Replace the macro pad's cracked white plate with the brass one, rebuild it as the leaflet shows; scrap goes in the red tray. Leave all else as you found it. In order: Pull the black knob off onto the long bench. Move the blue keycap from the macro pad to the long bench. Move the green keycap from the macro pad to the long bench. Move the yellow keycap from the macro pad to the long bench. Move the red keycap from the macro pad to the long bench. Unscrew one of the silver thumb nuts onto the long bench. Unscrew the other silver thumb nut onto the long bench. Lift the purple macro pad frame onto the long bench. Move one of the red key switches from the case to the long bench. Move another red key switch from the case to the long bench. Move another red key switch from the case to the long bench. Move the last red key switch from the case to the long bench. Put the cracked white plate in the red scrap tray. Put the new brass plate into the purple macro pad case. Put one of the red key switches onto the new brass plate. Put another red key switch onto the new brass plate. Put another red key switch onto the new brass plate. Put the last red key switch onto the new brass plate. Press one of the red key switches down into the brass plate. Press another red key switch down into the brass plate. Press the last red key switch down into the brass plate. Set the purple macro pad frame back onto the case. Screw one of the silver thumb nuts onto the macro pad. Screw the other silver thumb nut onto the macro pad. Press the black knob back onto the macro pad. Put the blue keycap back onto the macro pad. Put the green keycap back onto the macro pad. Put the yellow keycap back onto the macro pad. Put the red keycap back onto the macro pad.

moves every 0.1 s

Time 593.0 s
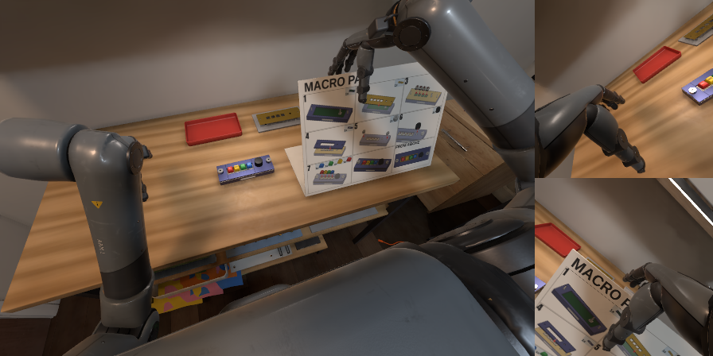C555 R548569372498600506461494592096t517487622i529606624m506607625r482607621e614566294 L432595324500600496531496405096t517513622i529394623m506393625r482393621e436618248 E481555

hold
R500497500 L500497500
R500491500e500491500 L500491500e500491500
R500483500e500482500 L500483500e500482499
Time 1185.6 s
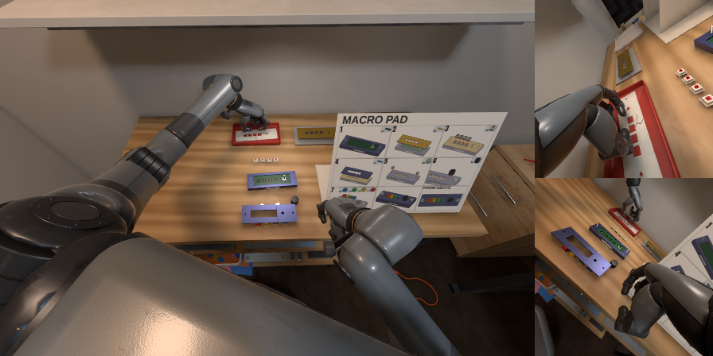C556 R541631305500600498478502597009t517528608i526564609m506544575r487541566e589614213 L489641406498600501404498472011t517473607i526434609m506457575r487460566e432592320 E522556

L512476500
L520481499500501500500
L526490499
L530495500
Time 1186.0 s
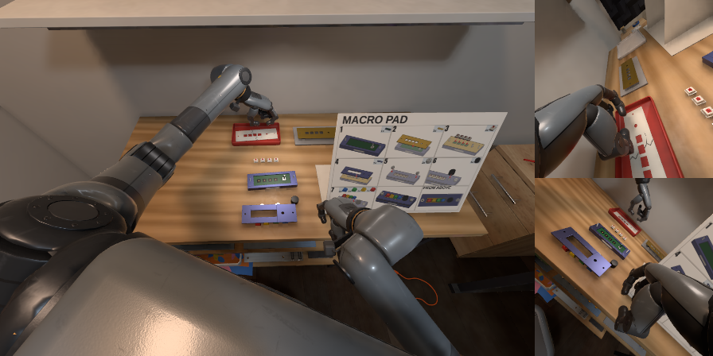C556 R541631305500600498478502597009t517528608i526564609m506544575r487541566e589614213 L498634406498600501404498473011t517473607i526434609m506457575r487460566e435591322 E522556

L531497500
L531497500500501500500
L531496500
L532496500
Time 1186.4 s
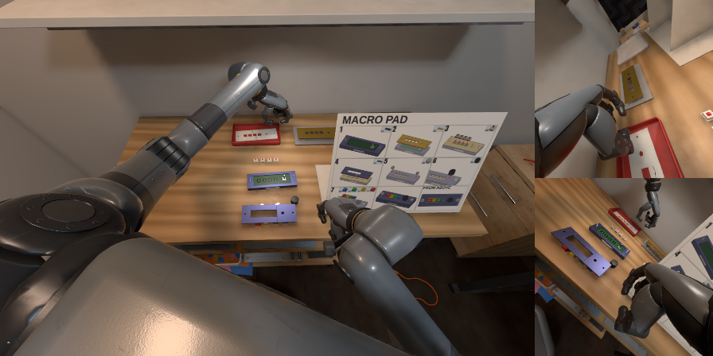C556 R541631305500600498478502597009t517528608i526564609m506544575r487541566e589614213 L511633406498600500403498474011t517473607i526434609m506457575r487460566e443589325 E522556

L532497500501501500500
L531497499
L531496499
L530497499
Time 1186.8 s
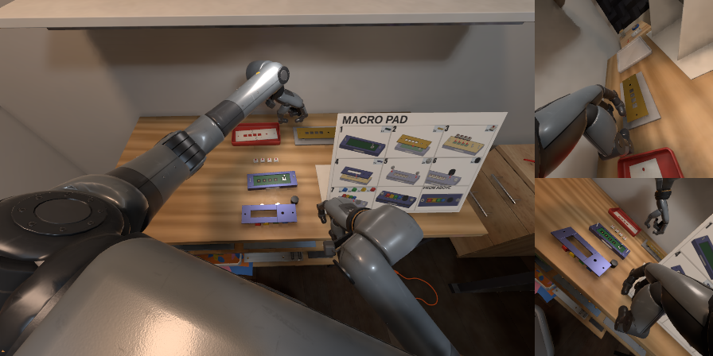C556 R541631305500600498478502597009t517528608i526564609m506544575r487541566e589614213 L525632405498600501403498475011t517473607i526434609m506457575r487460566e452587327 E522556

L530498500500501500500
L531497500
L531496499
L530497499
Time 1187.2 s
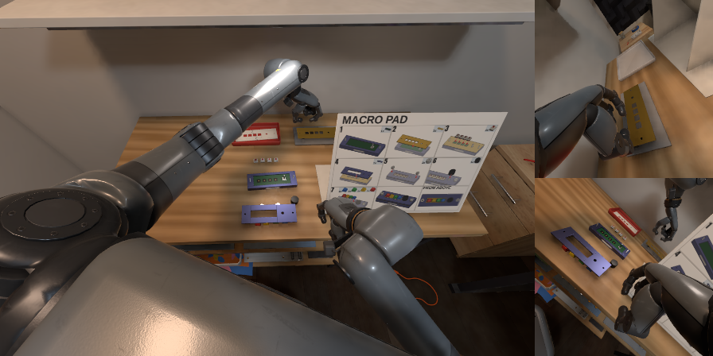C556 R541631305500600498478502597009t517528608i526564609m506544575r487541566e589614213 L538631405498600501403498476011t517473607i526434609m506457575r487460566e463583329 E522556

L529498500
L526498501
L521499501
L515500501
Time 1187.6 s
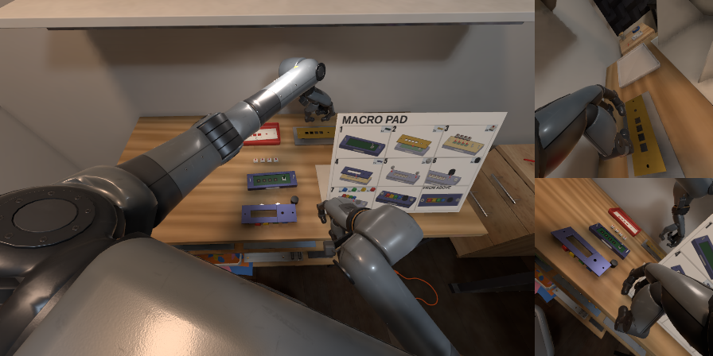C556 R541631305500600498478502597009t517528608i526564609m506544575r487541566e589614213 L548630406498600501403498476011t517473607i526434609m506457575r487460566e474577329 E522556

L510500501
L505500500
hold
L500500500
hold
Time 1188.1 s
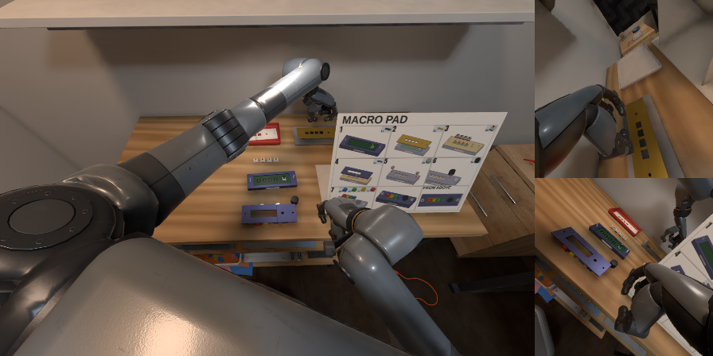C556 R541631305500600498478502597009t517528608i526564609m506544575r487541566e589614213 L550630406498600501403498476011t517473607i526434609m506457575r487460566e477574329 E522556

hold
R500501500 L500500500500501500500
R500506500e500506500 L500505500e499505501
R500514500e500514500 L500514500e498515500
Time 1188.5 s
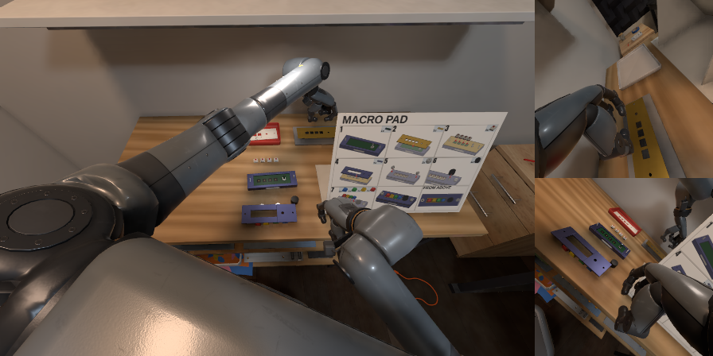C556 R541631305500600498478502597009t517528608i526564609m506544575r487541566e589614213 L550630406498600501403498477011t517473607i526434609m506457575r487460566e478574330 E522556

R500521500e500520500 L499522500e499522500
R500524500e500521499 L500524500e501522499
R500524500e500521499 L500524500e501521500
R500519500e500521501 L500519500e499521500
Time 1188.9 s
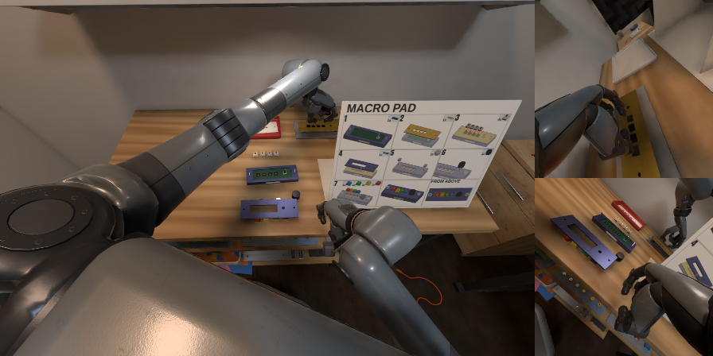C556 R541632305500600498478502597009t517528608i526564609m506544575r487541566e589615212 L550631406498600501403498477011t517473607i526434609m506457575r487460566e478575329 E522556

R500511500e500516502 L500510500e498516501
L500503500
hold
hold
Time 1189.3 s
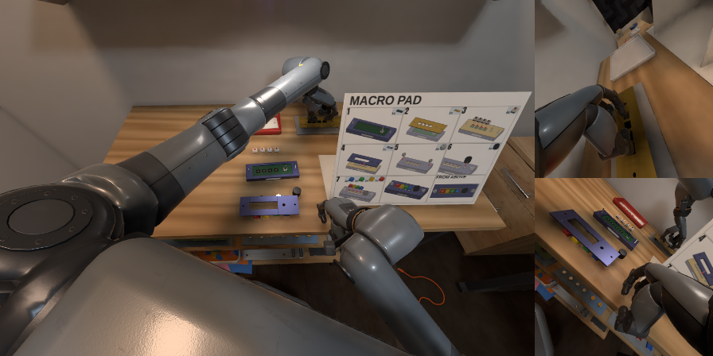C556 R541631305500600498478502597009t517528608i526564609m506544575r487541566e589613213 L550630406498600501403498476011t517473607i526434609m506457575r487460566e477574329 E522556

hold
hold
L500501500500499501500
L500502500500499503500
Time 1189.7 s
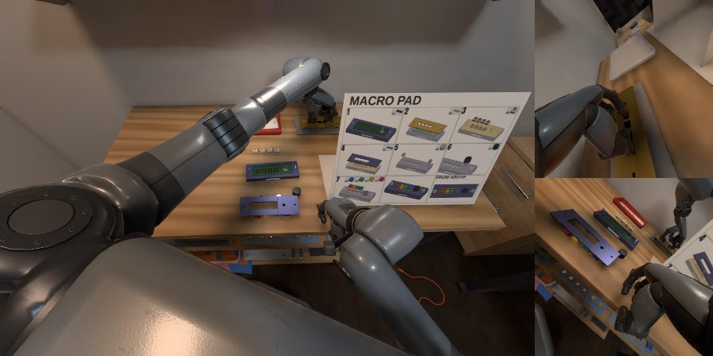C556 R541631305500600498478502597009t517528608i526564609m506544575r487541566e589614213 L550631406497600501403497476011t517473607i526434609m506457575r487460566e477574329 E522556

L500502500499500503500
L501501500499500502500
L500502500
hold
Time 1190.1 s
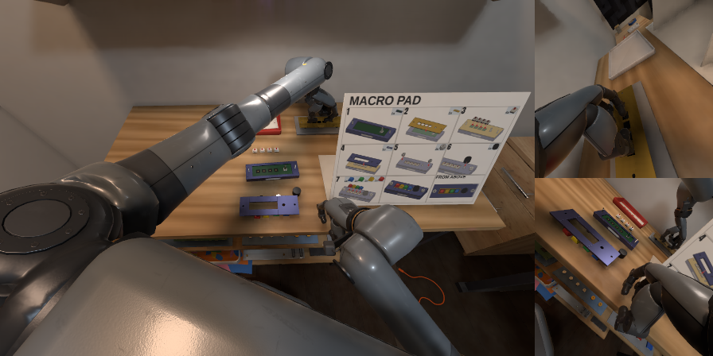C556 R541631305500600498478502597009t517528608i526564609m506544575r487541566e589614213 L550631406494600500403494476011t517473607i526434609m506457575r487460566e480571329 E522556

L499503500
hold
R500500500
hold
Li500499501
L499502500
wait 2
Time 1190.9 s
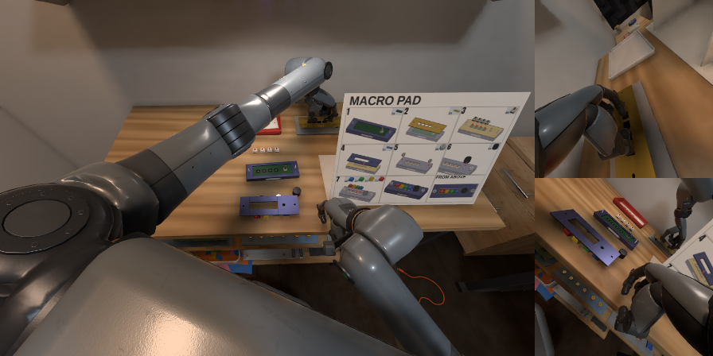C556 R541631305500600498478502597009t517528608i526564609m506544575r487541566e589614213 L550631406494600500403495476011t517473607i526434609m506457575r487460566e481571329 E522556

Lt500499501i500501501
Lt500498500i500502500m500500499
Lt501496499i500504499m500500497r500500497
Lt501495498i500504498
L500501500i500504498m500500497r500500497
Lt499502501i500498501m500500502r500500502
